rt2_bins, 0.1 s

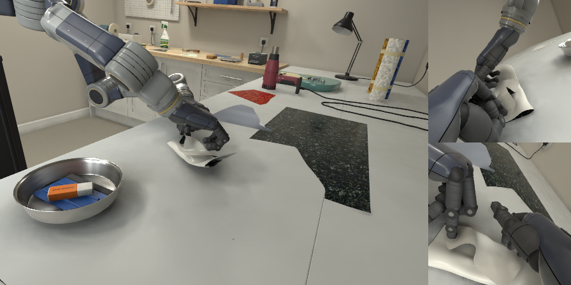R 646 102 17, 8 12 -99, 63 76 15, 0, tips 64 96 80, 22 66 96, 5 67 102, -12 62 96, -30 57 83. L 579 154 12, 37 -54 -76, -69 38 -61, 0, tips 21 -44 80, 17 -50 125, 6 -43 75, -10 -40 66, -22 -39 60. Camera 897 -363 282, -39 83 -41, 88 46 9

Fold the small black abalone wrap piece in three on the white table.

0 130 129 128 128 128 127 255 128 128 128 128 128 128 128 128 128 128 128 128 128 128 128 128 128 128 128 128 128 255 128 128 128 128 128 128 128 128 128 128 128 128 128 128 128
